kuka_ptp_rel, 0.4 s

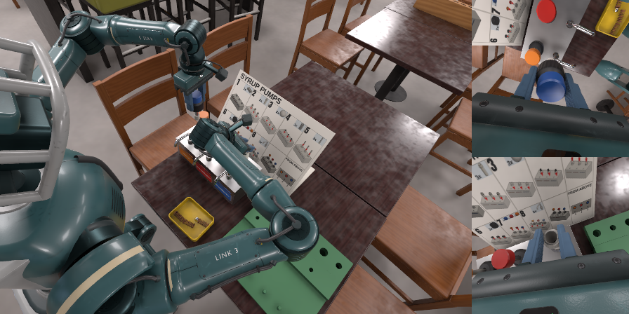R joints 96 31 -94 115 -130 91 -85, 520 -103 232, 69 -13 -71, -18 -98 0, 24. L joints 110 24 -91 85 -72 98 161, 478 84 305, 0 0 -100, -99 -14 0, 44. Torso joints 340. Base. Camera 122 -376 850, 45 35 -82, 69 -72 7

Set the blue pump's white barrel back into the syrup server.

R: PTP_REL {A1 -0.89, A2 -0.21, A3 -0.96, A4 0.33, A5 -1.98, A6 -0.32, A7 1.22}
R: GRIP(15.1)
L: GRIP(33.7)
